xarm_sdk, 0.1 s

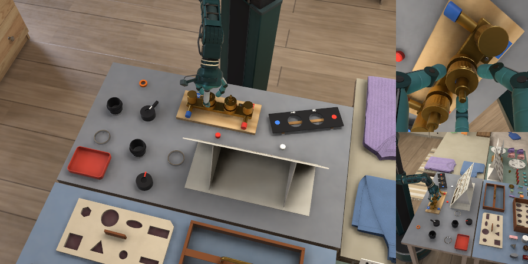R 246 202 80, 0 0 -100, -75 -66 0, 49, tips 0 -33 153, 28 16 152, -29 16 153. Base. Camera 807 928 1321, -30 -43 -85, -79 61 -3
arm.set_servo_cartesian([246.4, 201.8, 79.9, 179.8, -0.2, -48.6])
arm.set_gripper_position(283)
arm.move_thumb(0.0, -33.2, 152.5)
arm.move_index(28.2, 16.3, 152.4)
arm.move_middle(-28.6, 16.5, 152.8)
base.move(0.0, 0.0, 0.0)

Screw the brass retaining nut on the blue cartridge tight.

arm.set_servo_cartesian([246.4, 201.4, 79.6, 179.8, -0.2, -48.8])
arm.set_gripper_position(250)
arm.move_thumb(0.0, -28.2, 152.5)
arm.move_index(24.2, 14.3, 152.4)
arm.move_middle(-23.6, 13.5, 152.8)
